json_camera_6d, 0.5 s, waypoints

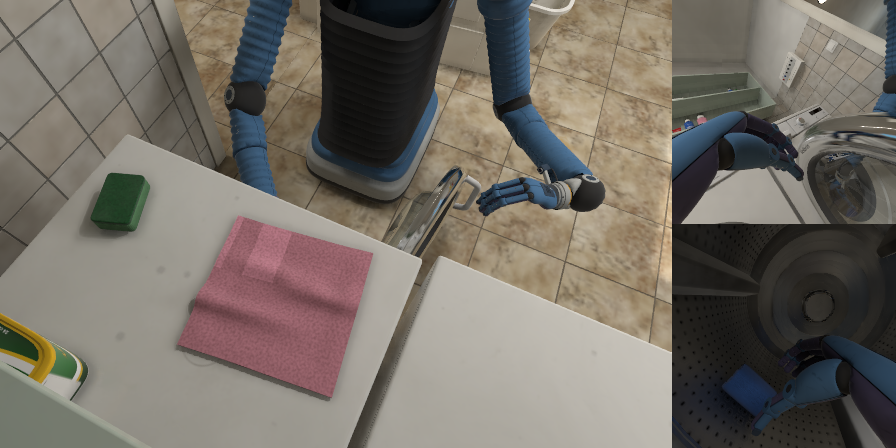R -208 323 1186, -17 71 68, -39 58 -71, 80, tips 15 -7 142, 23 89 142, 6 88 142, -11 89 138. L 349 -42 1017, -86 35 36, 47 33 82, 12, tips 14 -28 144, 23 -55 142, 6 -55 142, -10 -56 137. Camera 1508, 2 -46 -89
{"right": {"position": [-0.208, 0.323, 1.186], "rotation": [0.904, 0.388, -0.178, -0.391, 0.582, -0.714], "gripper": 0.080, "thumb": [0.015, -0.007, 0.142], "index": [0.023, 0.089, 0.142], "middle": [0.006, 0.088, 0.142], "ring": [-0.011, 0.089, 0.138]}, "left": {"position": [0.349, -0.042, 1.017], "rotation": [-0.173, -0.876, 0.450, 0.473, 0.326, 0.818], "gripper": 0.012, "thumb": [0.014, -0.028, 0.144], "index": [0.023, -0.055, 0.142], "middle": [0.006, -0.055, 0.142], "ring": [-0.010, -0.056, 0.137]}}

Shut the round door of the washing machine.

{"right": {"position": [-0.182, 0.221, 1.149], "rotation": [0.900, 0.394, -0.185, -0.361, 0.439, -0.822], "gripper": 0.091, "thumb": [0.015, -0.012, 0.143], "index": [0.023, 0.094, 0.142], "middle": [0.006, 0.094, 0.142], "ring": [-0.010, 0.094, 0.138]}, "left": {"position": [0.349, -0.042, 1.017], "rotation": [-0.173, -0.877, 0.449, 0.473, 0.326, 0.818], "gripper": 0.012, "thumb": [0.014, -0.028, 0.144], "index": [0.023, -0.055, 0.142], "middle": [0.006, -0.056, 0.142], "ring": [-0.010, -0.056, 0.138]}}
